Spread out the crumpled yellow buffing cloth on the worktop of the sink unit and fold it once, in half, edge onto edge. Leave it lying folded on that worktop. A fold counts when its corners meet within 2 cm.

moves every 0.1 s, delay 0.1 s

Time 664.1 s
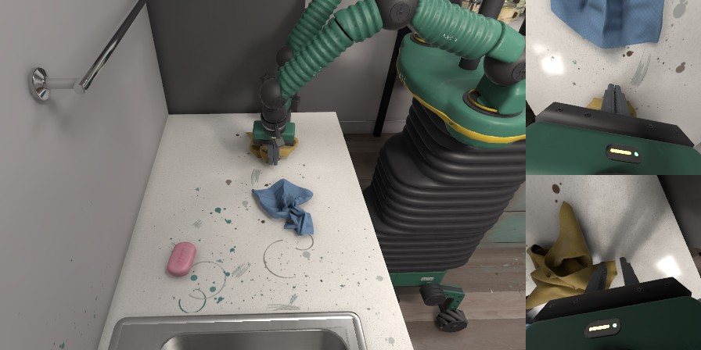C542 R520681507500600500537500593028e571555525 L510675461501597523400499509002e570558447

hold
R501501500500500500492
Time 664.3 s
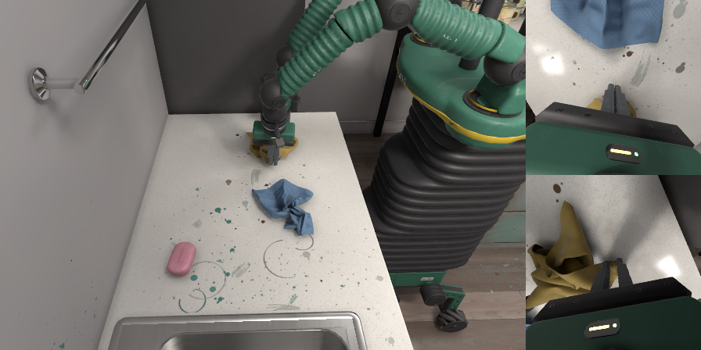C542 R520681506500600500537500593015e571556524 L510675461501597523400499509002e570558447

R501501499501500500493
R501501500501500500495
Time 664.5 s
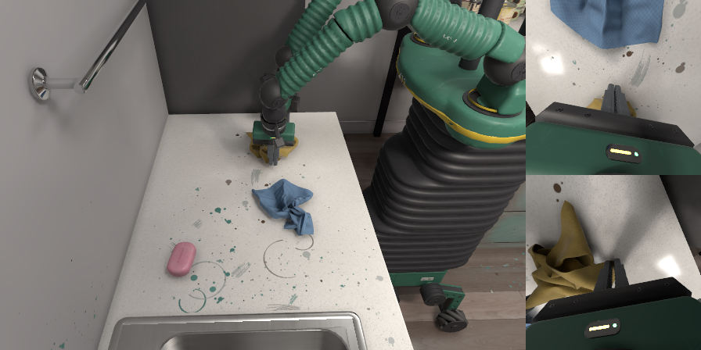C542 R520681506500600499537501593005e571556524 L510675461501597523400499509002e570558447

R500501499
R500502499
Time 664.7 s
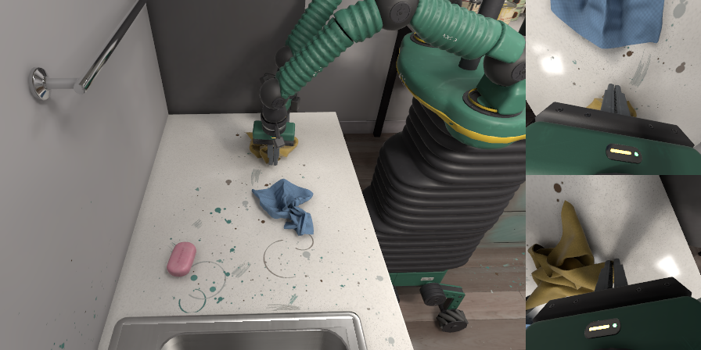C542 R520681506500600500537500593006e571556524 L510675461501597523400499509002e570558447

R501502498
R501501499
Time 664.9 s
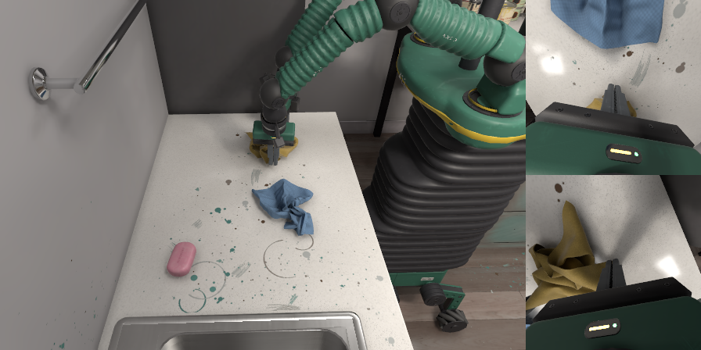C542 R519681506500600500537500593002e571556524 L510675461501597523400499509002e570558447

hold
hold
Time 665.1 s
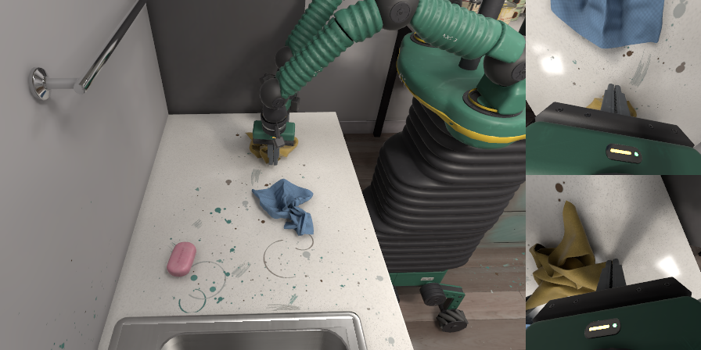C542 R519681505500600500537500593002e571556523 L510675461501597523400499509002e570558447

hold
R503494501500503500500 L503492500497499500500
R504485502500506500500 L505485500494499500500
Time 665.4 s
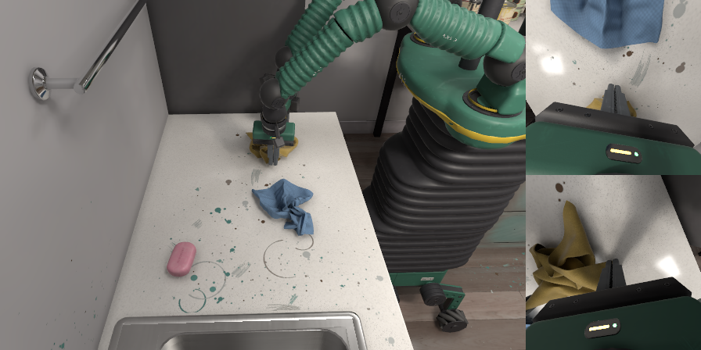C542 R519681505500600500537500593002e571556523 L510675461501597523400499509002e570558447

R506470504500510500500 L509473499490499501500
R510458507500514499500 L514463499487499501500
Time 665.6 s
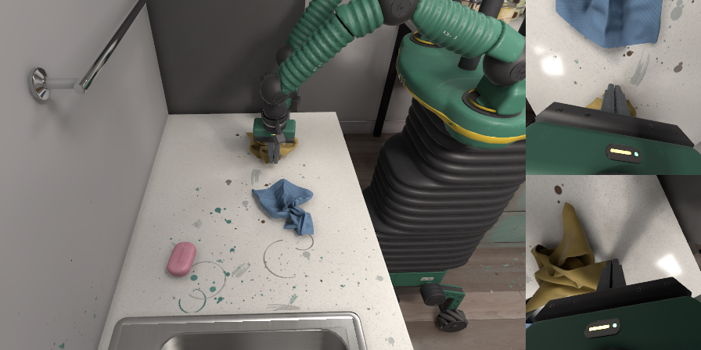C542 R520679505500600500540500592002e572554523 L510672461501598519400499508002e571555449

R514450509500517499500 L519455499487498500500
R517448509500518500500 L522453500489498499500
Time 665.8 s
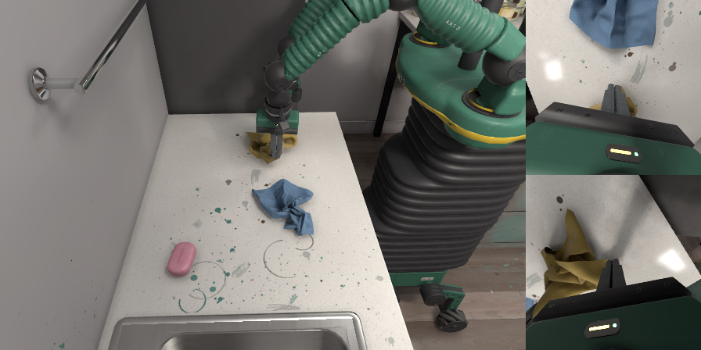C542 R521671507500600500549500587002e575547524 L512665461499599511400499507002e575548454

R520449509500519500500 L525454499493498499500
R522450509500519499500 L528455499496498499500
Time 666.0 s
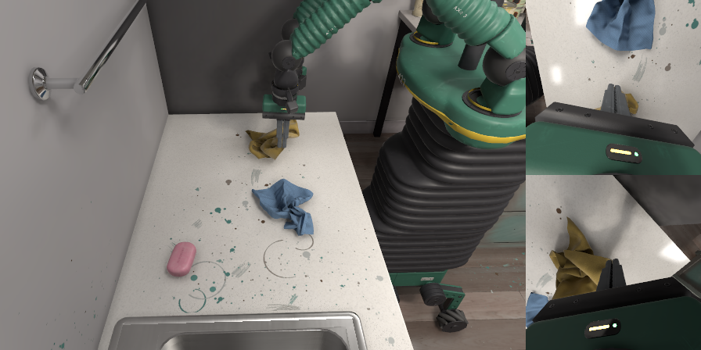C542 R524663508500600500557500582002e581539525 L516658461499600505400499506002e581541458

R524452510500520499500 L531457499499498499500
R526454510500520499500 L533458500500497499500
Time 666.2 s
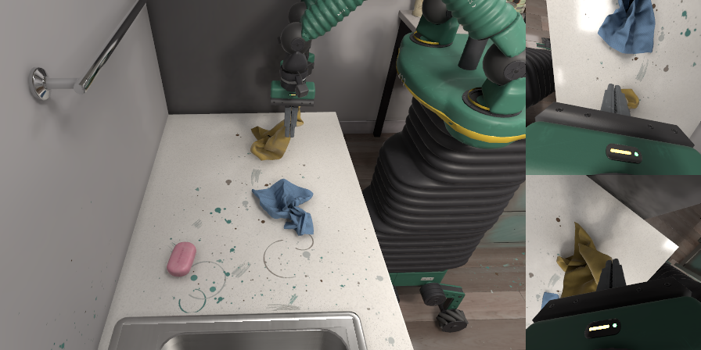C542 R528653510499600500568501574002e588531526 L521649460499600500400499505002e588533460

R529456511500519499500 L536460501
R531458511500519499500 L538461501499498499500
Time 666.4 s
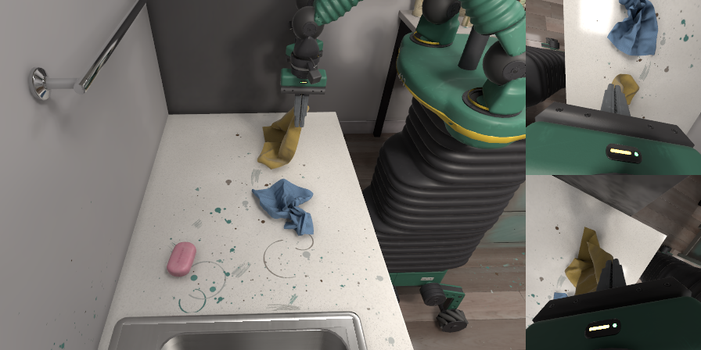C542 R534641512499600499580501560002e595525528 L529638460499600500400499503002e595526459

R532460511501519499500 L540464502499498499500
R533463512501520499500 L541466502500498499500
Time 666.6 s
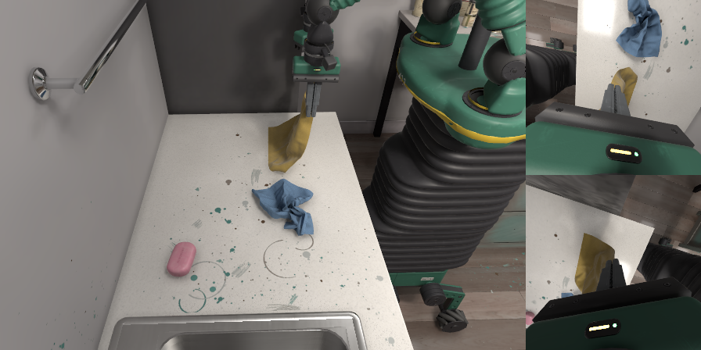C542 R540632514499600499587501549002e604519530 L536630460499600500400499502002e604520458

R534466512500520499500 L543469502500498499500
R535470512500519499500 L544472503500497498500
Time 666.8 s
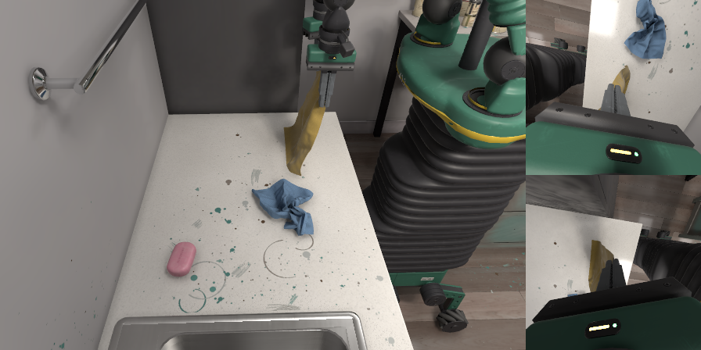C542 R547625517499600499593501536002e612515533 L544623461498600500400498500002e613516455

R536474512501518499500 L544477503
R534479511501517499500 L542481503500498499500
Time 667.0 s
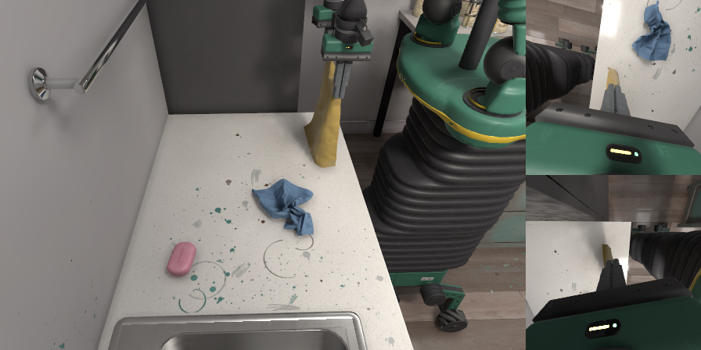C542 R554618519499600499597501523002e621512537 L553618461499600500400499498002e622512452

R526485508500513499500 L532486502
R517490506500509499500 L521490501
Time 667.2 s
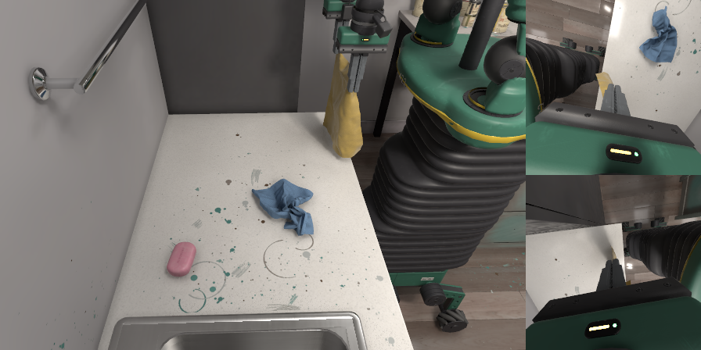C542 R559615521499600499599501514002e629510541 L560615462499600500400499498002e631510449

R507494503 L510495501
R502498501
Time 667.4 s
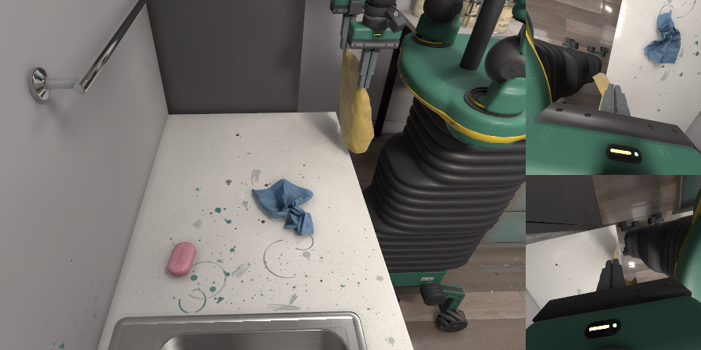C542 R565612523499600499600501504002e633510543 L567612462499600500400499497002e635510446

hold
R501499500 L501499500
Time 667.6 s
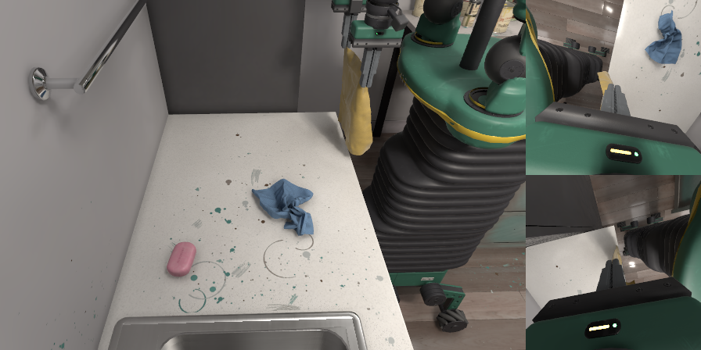C542 R565612523500600499600500503002e633509543 L567612462499600500400499497002e636509446

L502498500500499500500
hold
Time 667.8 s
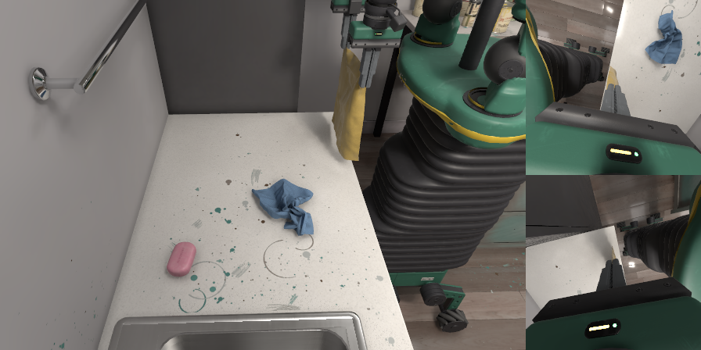C542 R565612523500600500600500503002e633510543 L567612462500600500400500497002e636509446

hold
L501499500
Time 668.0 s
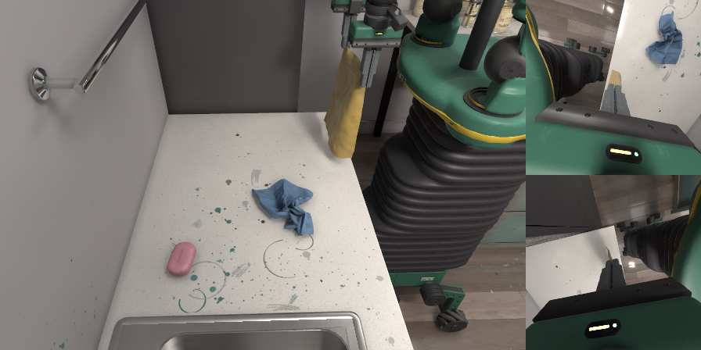C542 R565612523500600499600500503002e633509543 L567612462500600500400500496002e636509446

hold
hold
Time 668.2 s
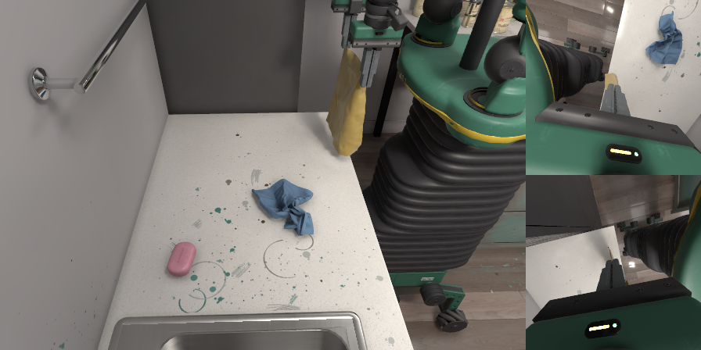C542 R565612523500600499600500503002e633509543 L567612462500600500400500496002e636509446

hold
hold
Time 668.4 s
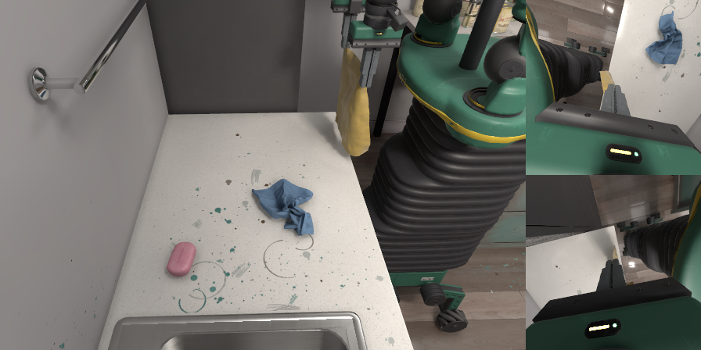C542 R565612523500600499600500503002e633509543 L567612462500600500400500496002e636509446

hold
hold
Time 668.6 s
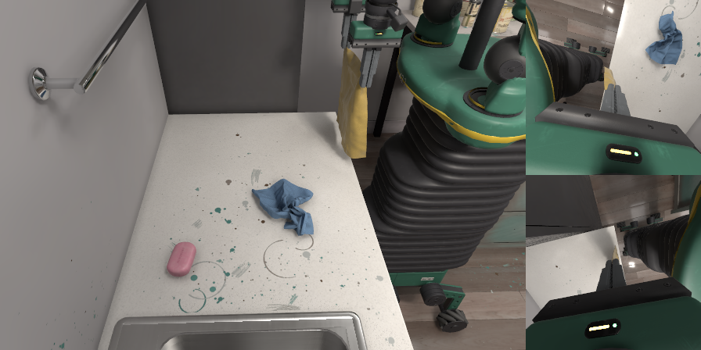C542 R565612523500600499600500503002e633509543 L567612462500600500400500496002e636509446

hold
hold
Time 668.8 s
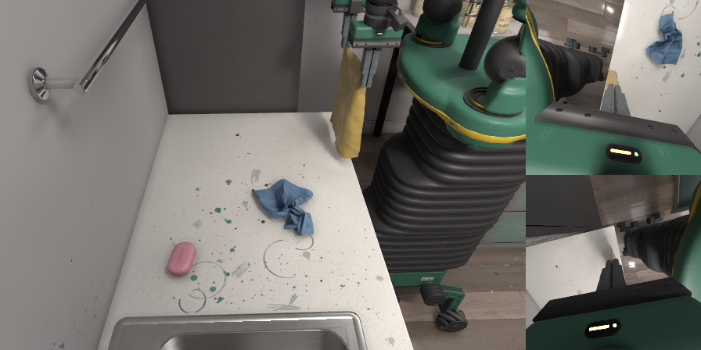C542 R565612523500600499600500503002e633509543 L567612462500600500400500496002e636509446

hold
hold
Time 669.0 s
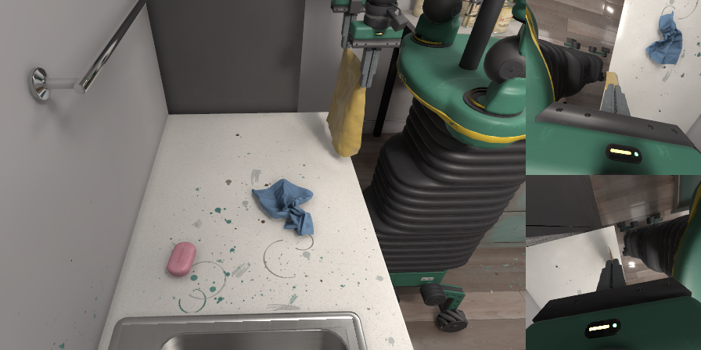C542 R565612523500600499600500503002e633509543 L567612462500600500400500496002e636509446

hold
hold
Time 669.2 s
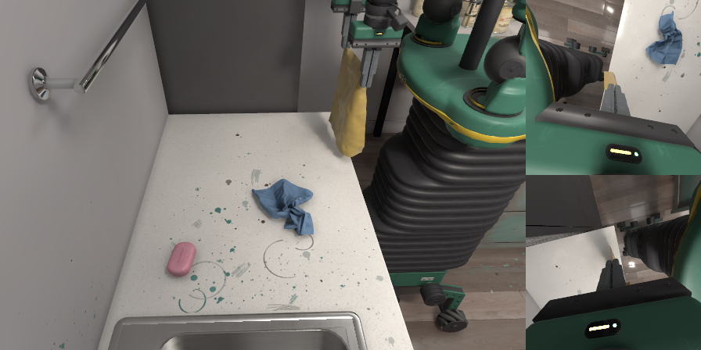C542 R565612523500600499600500503002e633509543 L567612462500600500400500496002e636509446

hold
hold
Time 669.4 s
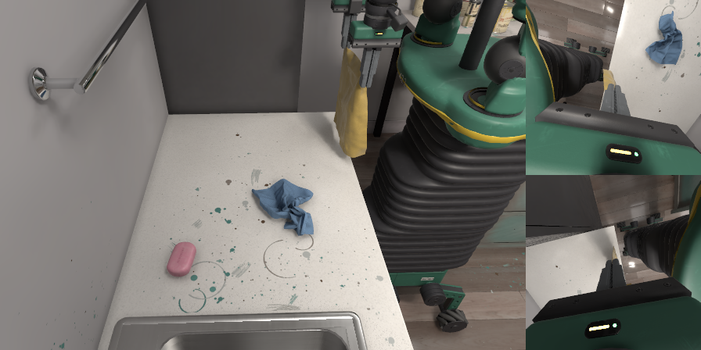C542 R565612523500600499600500503002e633509543 L567612462500600500400500496002e636509446

hold
hold
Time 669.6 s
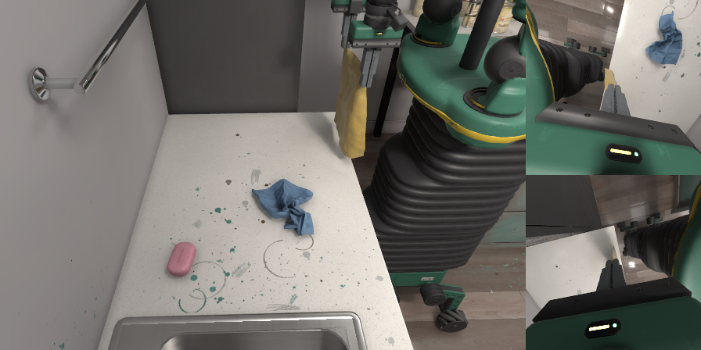C542 R565612523500600499600500503002e633509543 L567612462500600500400500496002e636509446

hold
hold
